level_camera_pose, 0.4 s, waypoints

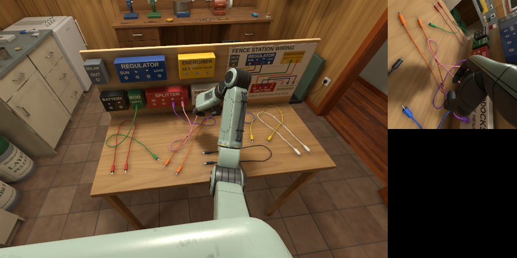R 69 560 592, 18 92 35, -98 15 13, 13, tips 22 34 129, 24 78 130, 8 53 89, -14 49 80. Base. Head 83 48. Camera 682, 0 74 67, 100 0 0
R517640398518592535402515513013t500500500i500500500m500500500r500500500 B500500500 E500500

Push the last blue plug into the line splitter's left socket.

R533647392502600500407502538013t500501500i500499500
